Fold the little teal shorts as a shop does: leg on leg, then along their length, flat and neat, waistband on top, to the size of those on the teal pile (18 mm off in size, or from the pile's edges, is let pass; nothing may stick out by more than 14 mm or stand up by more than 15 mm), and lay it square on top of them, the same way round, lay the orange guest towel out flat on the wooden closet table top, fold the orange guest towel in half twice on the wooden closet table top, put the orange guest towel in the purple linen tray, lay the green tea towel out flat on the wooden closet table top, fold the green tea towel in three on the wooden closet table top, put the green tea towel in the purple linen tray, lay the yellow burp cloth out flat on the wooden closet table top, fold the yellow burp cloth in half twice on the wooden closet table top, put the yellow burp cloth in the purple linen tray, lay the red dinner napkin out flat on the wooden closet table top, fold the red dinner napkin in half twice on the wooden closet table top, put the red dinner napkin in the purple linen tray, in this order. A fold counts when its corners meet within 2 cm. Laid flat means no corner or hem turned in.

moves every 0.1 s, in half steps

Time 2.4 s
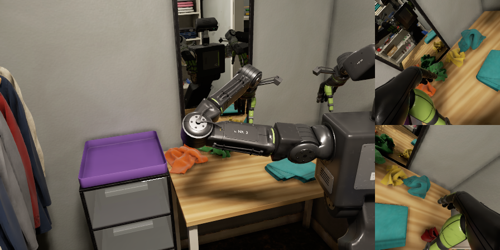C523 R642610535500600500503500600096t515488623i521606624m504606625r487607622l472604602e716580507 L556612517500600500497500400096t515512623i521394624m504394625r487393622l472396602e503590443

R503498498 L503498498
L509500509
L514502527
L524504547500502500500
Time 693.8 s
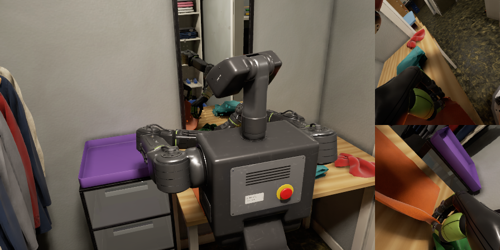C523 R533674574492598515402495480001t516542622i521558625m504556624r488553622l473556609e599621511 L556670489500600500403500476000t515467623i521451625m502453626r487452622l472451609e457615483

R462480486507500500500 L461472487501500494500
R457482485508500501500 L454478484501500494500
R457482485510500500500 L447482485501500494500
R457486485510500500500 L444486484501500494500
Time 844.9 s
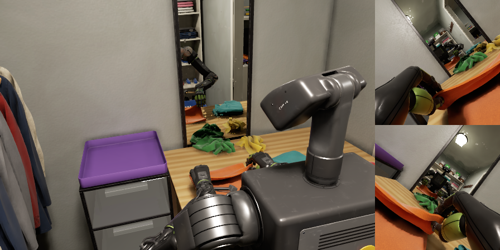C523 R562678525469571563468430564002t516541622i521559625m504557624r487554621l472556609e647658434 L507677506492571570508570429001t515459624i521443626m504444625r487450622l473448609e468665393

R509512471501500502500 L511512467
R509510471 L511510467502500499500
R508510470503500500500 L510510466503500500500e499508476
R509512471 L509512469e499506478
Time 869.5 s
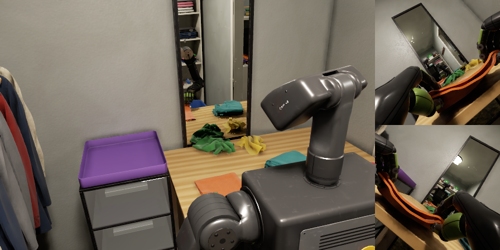C523 R560683480457560568468420550002t516539624i522557625m504557625r487551622l472553609e642680381 L521683471511560580492580441003t514462624i522445626m503444626r487451622l473449609e476677353

R500492500 L500492503498500501500e489496508
hold
hold
hold
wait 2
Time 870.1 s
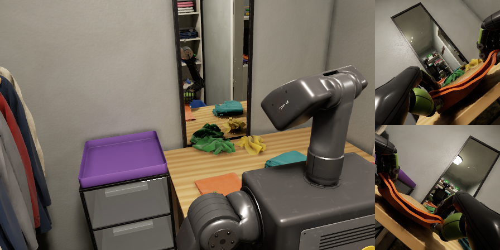C523 R560683480457560568468420550002t516539624i522557625m504557625r487551622l472553609e643680382 L521682472510560579492580441003t514462624i522445626m503444626r487451622l473449609e474677354

R500500503 L500500500
hold
hold
hold
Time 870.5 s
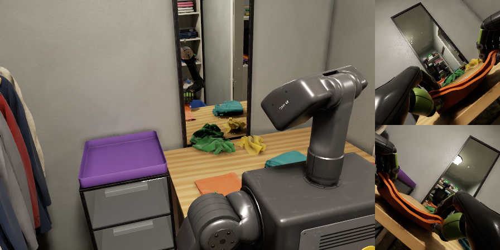C523 R560683480457560568468420550002t516539624i522557625m504557625r487551622l472553609e643680383 L521682472510560579492580441003t514462624i522445626m503444626r487451622l473449609e475677354

R500484503496500498500 L500486503497500500500
R499470506495500496500 L498472507493500500500
R497454510491500494500 L495456514491500501500t503481493m501506497
R497444512490500493500m500495498 L495444514487500502500t502483494m501506498
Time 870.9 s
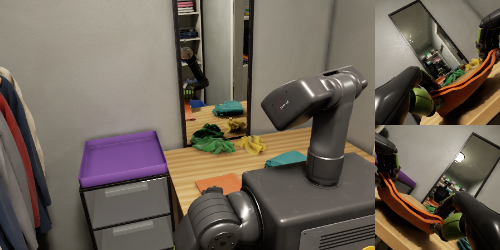C523 R559676481459564565466423554002t516539624i522557625m504556625r487551622l472553609e649677392 L520676473510564576492577437003t514462624i522445626m504444625r487451622l473449609e468673360

R499438513489500491500 L497440512484500502500
R501438512487500492500 L497440510485502503500t502481493i498511496
R501438509487500492500 L497440510487500502500t502483494
R500438507490500493500 L497438510487500502500t503479492i499512495m500507497l500501500e469462560
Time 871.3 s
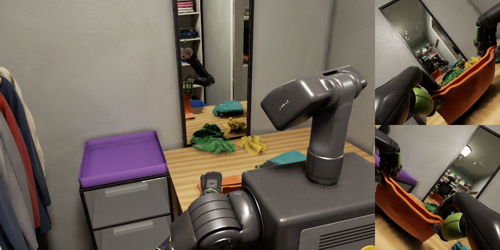C523 R559664484463572558461431561002t516539624i522557625m503556625r487551622l472553609e654670409 L520664476509572569491569429003t514463624i521445626m504445626r487451622l473449609e459666373

R501440509490500493500t501515494 L495440511487500502500t504476490i499515494e472460560
R500442510490500493500 L496440508488500501500t504473488i499516493m501508496
R499442508491500494500 L498440507488500501500t504470486i498518493m501509496
R500440507492500496500 L498440507490500503500t505467483i498519491m501510495
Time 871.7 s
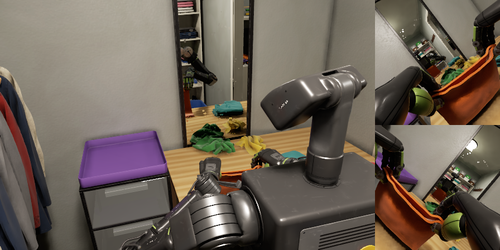C523 R559652486466578553458437566002t516539624i522557625m503556625r487551622l472553609e652663423 L519651478509578562489563423002t514462624i522445626m504445625r487451622l473450609e455659385

R501440509492500496500 L498442507491500501500t505465482i498520491
R501442509492500496500 L496444505491500501500m501511495r500501500
R500446507494502495500 L496448505491498501500
R500448507494502495500 L495450506491498501500i501521490
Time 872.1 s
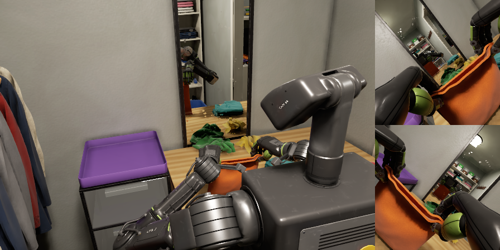C523 R559641487470582548456443569002t516539624i522557625m503555625r487551622l472553609e649657433 L519641479508582556489557419002t513462624i518445626m504446625r487452622l473450609e455652395

R502452506494500495500e485466543 L495454506493498500500i502521491
R501456504495500496500e487468537 L496456505494498499500
R501460504496502498500e485474531 L497458502496500501500
R501462504496502498500 L497462502496500501500
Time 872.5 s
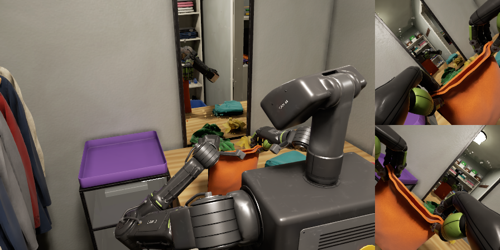C523 R559633488472585545454447571002t516539624i522557625m503555625r487551622l472553609e645651441 L519632479507585553488553416002t514462624i520445626m504445625r487452622l473450609e455646402

R501472502 L497472502
R501480502497500500500 L498480501497498500500l500501500
R503488500 L497488500
hold
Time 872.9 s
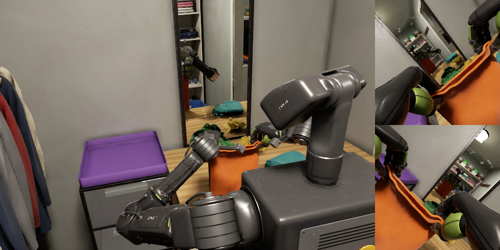C523 R559629488472586543453449572002t516539624i522557625m503555625r487551622l472553609e643648444 L519629480507586551488551415002t514462624i520445626m504445625r487452622l473451609e456644406

R501496502
R500498503 L497498502
R499502508 L496500508
R498504514 L495504514
